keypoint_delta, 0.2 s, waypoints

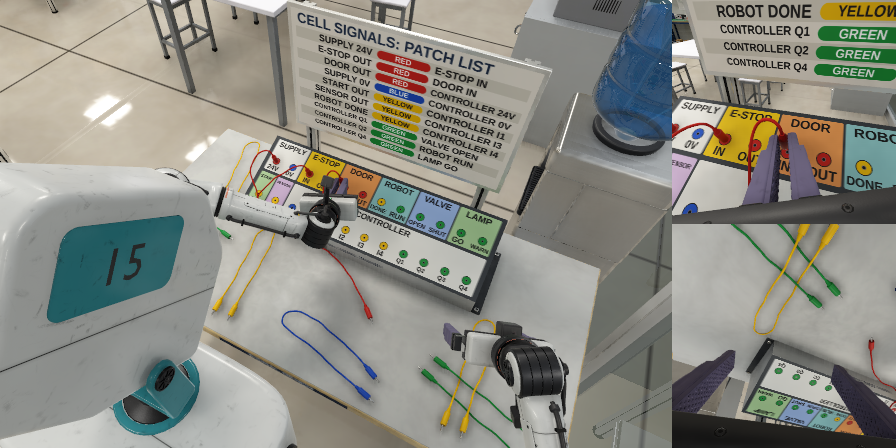R 288 802 362, 8 82 57, -99 0 14, 128. L 16 835 791, 20 40 89, 98 -13 -16, 11. Base. Camera 981, 0 79 62, 100 0 0

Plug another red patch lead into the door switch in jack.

R500500500 L504509502488502501511500498 B500500500
